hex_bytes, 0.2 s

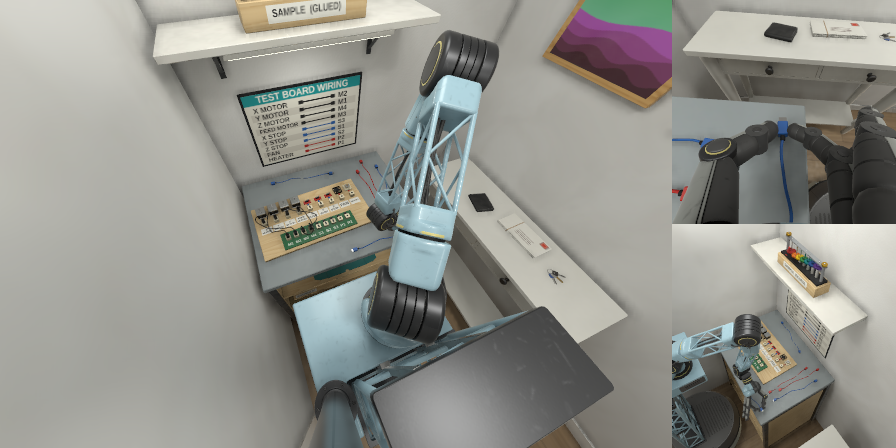R 363 849 545, 72 63 30, 38 0 -92, 11, tips 0 -20 175, 30 104 173, 0 14 176, -30 107 171. Base. Camera 901, 0 84 54, 100 0 0

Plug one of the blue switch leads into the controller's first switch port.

8727BB77C7DA74C82CFFF800800800800800800800800800800800800800800800
